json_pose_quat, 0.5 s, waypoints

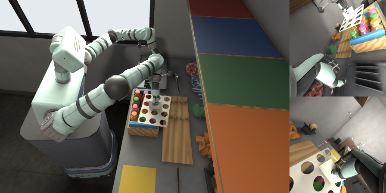R 541 -75 982, -2 -18 -98, -15 -97 18, 0, tips 14 34 104, 17 45 105, 4 44 106. L 585 275 943, -1 0 -100, -62 79 0, 26, tips 13 -20 105, 18 -58 106, 3 -59 105. Base. Camera 449 -569 1645, 5 63 -77, 100 -6 1
{"right": {"position": [0.541, -0.075, 0.982], "rotation": [0.089, 0.993, -0.075, -0.002], "gripper": 0.000, "thumb": [0.014, 0.034, 0.104], "index": [0.017, 0.045, 0.105], "middle": [0.004, 0.044, 0.106]}, "left": {"position": [0.585, 0.275, 0.943], "rotation": [0.002, 0.326, -0.945, -0.001], "gripper": 0.026, "thumb": [0.013, -0.020, 0.105], "index": [0.018, -0.058, 0.106], "middle": [0.003, -0.059, 0.105]}, "base": [0.000, 0.000, 0.000]}

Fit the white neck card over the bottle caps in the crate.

{"right": {"position": [0.499, -0.025, 0.979], "rotation": [0.089, 0.993, -0.070, -0.007], "thumb": [0.017, 0.063, 0.088], "index": [0.016, 0.026, 0.095], "middle": [0.004, 0.031, 0.099]}, "left": {"position": [0.584, 0.275, 0.943], "rotation": [0.002, 0.326, -0.946, -0.001], "gripper": 0.025, "thumb": [0.013, -0.020, 0.104], "index": [0.017, -0.059, 0.106]}}
